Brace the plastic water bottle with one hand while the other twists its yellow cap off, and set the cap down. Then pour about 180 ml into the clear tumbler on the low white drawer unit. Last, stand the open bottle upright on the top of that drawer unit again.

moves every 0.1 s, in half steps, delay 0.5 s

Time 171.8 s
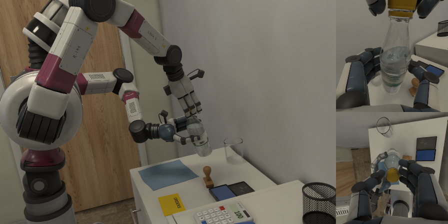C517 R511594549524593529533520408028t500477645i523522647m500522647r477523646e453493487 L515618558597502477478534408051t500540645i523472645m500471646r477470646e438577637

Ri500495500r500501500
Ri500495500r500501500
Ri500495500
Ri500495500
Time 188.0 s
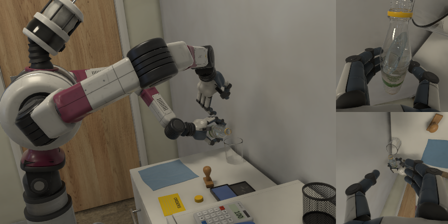C517 R536590551524581553415544471058t500462645i523537647m500537647r477537646e490532448 L543642616585529544483594470051t500540645i523472646m500471646r477471646e451567622

R500500500 L500494500505500501500
L500494500505500501500
L499494498505500501500
L499494498505500501500
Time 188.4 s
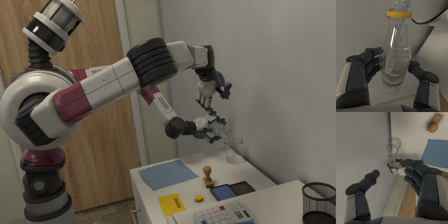C517 R536590551524581553415544471058t500462645i523537647m500537647r477537646e490532448 L543639616584528547479596481051t500540645i523472646m500471646r477470647e452565621

L500494500505500501500
L500494500504500502500
L499496498504500502500
L499496498
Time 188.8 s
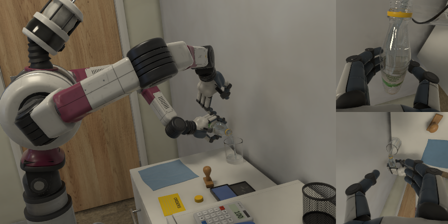C517 R536590551524581553415544471058t500462645i523537647m500537647r477537646e490532448 L543638616584528548478596484051t500540645i523472646m500471646r477471646e452565620

L500496500503500501500
L500496500503500501500
L499498498503500501500
hold
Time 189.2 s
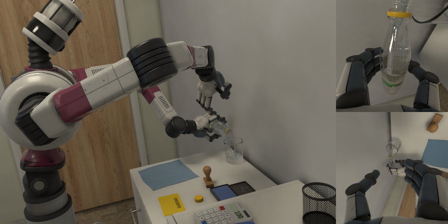C517 R536590551524581553415544471058t500462645i523537647m500537647r477537646e490532448 L543637616583527548476596486051t500540645i523472646m500471646r477471646e452564619

L500498500
hold
hold
hold
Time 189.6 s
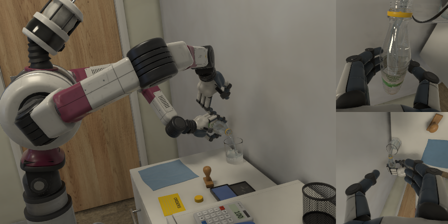C517 R536590551524581553415544471058t500462645i523537647m500537647r477537646e490532448 L543637616583527549476596488051t500540645i523472646m500471646r477471646e453564619

hold
hold
hold
hold
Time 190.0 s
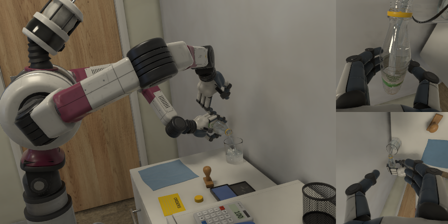C517 R536590551524581553415544471058t500462645i523537647m500537647r477537646e490532448 L543637616583527549476596488051t500540645i523472646m500471646r477471646e453563619

hold
hold
hold
hold
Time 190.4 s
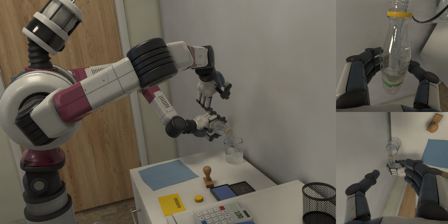C517 R536590551524581553415544471058t500462645i523537647m500537647r477537646e490532448 L543637616583527549476596488051t500540645i523472646m500471646r477471646e453563619

hold
hold
hold
hold
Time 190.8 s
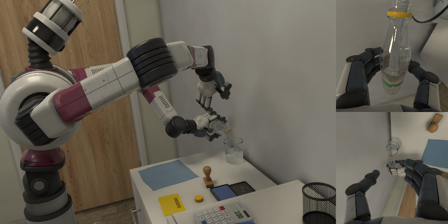C517 R536590551524581553415544471058t500462645i523537647m500537647r477537646e490532448 L543637616583527549476596488051t500540645i523472646m500471646r477471646e453563619

hold
hold
hold
hold
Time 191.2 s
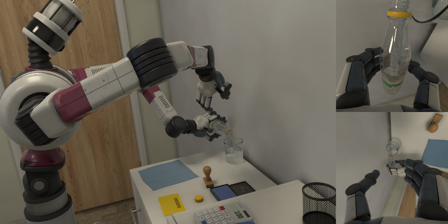C517 R536590551524581553415544471058t500462645i523537647m500537647r477537646e490532448 L543637616583527549476596488051t500540645i523472646m500471646r477471646e453563619

hold
hold
hold
hold
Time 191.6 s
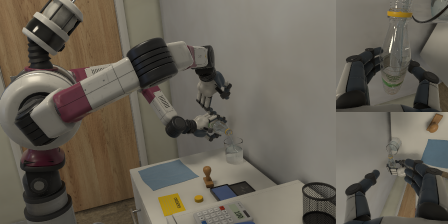C517 R536590551524581553415544471058t500462645i523537647m500537647r477537646e490532448 L543637616583527549476596488051t500540645i523472646m500471646r477470646e453563619

L497502499497500499500
L497506499491500496500
L498516501480500493500
L499524503471500490500
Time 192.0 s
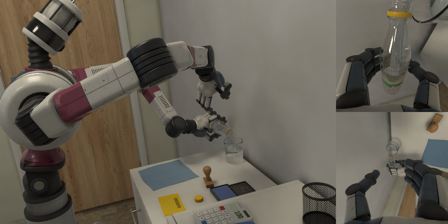C517 R536590551524581553415544471058t500462645i523537647m500537647r477537646e490532448 L543637616583527549476596488051t500540645i523472646m500471646r477470646e453563619

L498518501467498484500
L499504498467498484500
L499494498473500486500
L499486503479500489500
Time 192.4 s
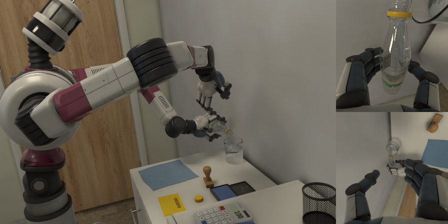C517 R536590551524581553415544471058t500462645i523537647m500537647r477537646e490532448 L543639616584528547478596481051t500540645i523472646m500471646r477470646e452565621

L498484504482498490500
L498482504482498490500
L497480507477498485500
L498474508471496482500
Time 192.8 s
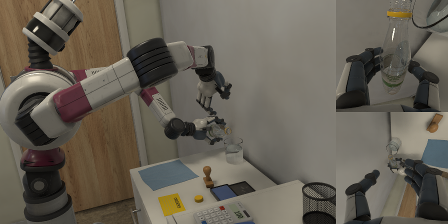C517 R536590551524581553415544471058t500462645i523537647m500537647r477537646e490532448 L543641615586529541489590459051t500540645i523472646m500471646r477471646e449568625

L496470509468496482500
L496468505468496482500e474504531
L492470495469498483500
L489474486467500484500
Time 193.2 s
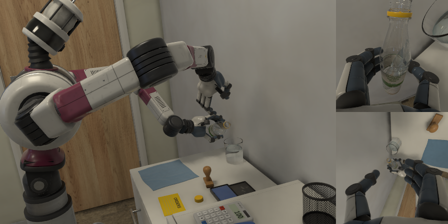C517 R536590551524581553415544471058t500462645i523537647m500537647r477537646e490532448 L543637616588527538498584445051t500540645i523472646m500471646r477470646e446568630

L481482467467502487500
L471494452466506490500
L468500442466508490500
L468502442464508491500
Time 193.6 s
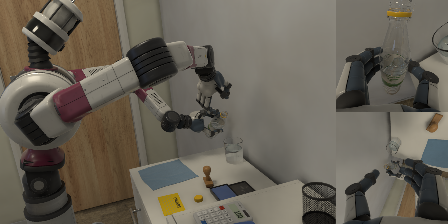C517 R536590551524581553415544471058t500462645i523537647m500537647r477537646e490532448 L542631617591524534509567427051t500540645i523472646m500471646r477470646e441568636

L469504439464510491500
L468504442466510490500
L468504442466510490500
L468506442466508490500
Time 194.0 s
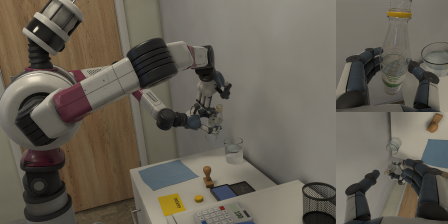C517 R536590551524581553415544471058t500462645i523537647m500537647r477537646e490532448 L537629609593524526512548413051t500540645i523472646m500471646r477470646e437570640

L471514447469508491500
L476526456474508492500e489546497
L486536473484504496500
L494540490
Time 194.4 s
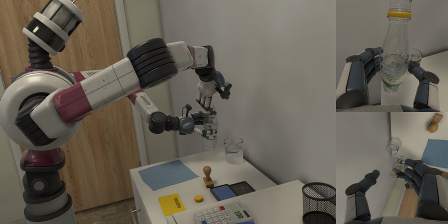C517 R536590551524581553415544471058t500462645i523537647m500537647r477537646e490532448 L531630596596523514509523403051t500540645i523472646m500471646r477470646e434576641

L499524498499502498500
hold
hold
hold
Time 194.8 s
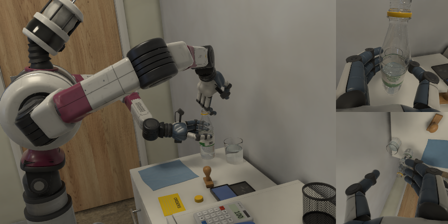C517 R536590551524581553415544471058t500462645i523537647m500537647r477537646e490532448 L525636585598519504504501400051t500539645i523472646m500471646r477470646e432584641

hold
L500502500
L500506500
L500510500
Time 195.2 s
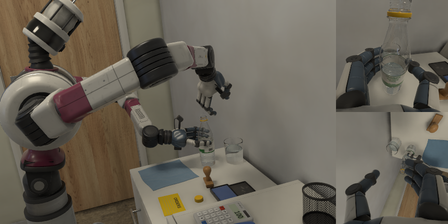C517 R536590551524581553415544471058t500462645i523537647m500537647r477537646e490532448 L525639585598518503503500400051t500539645i523472646m500471646r477470646e432586640

L500510500
L499510498
L499510498
L500498500
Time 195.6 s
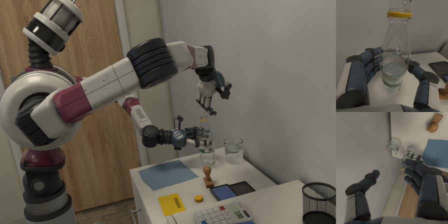C517 R536590551524581553415544471058t500462645i523537647m500537647r477537646e490532448 L525639585598518503503500400051t500539645i523472646m500471646r477470646e432587640

hold
hold
hold
hold
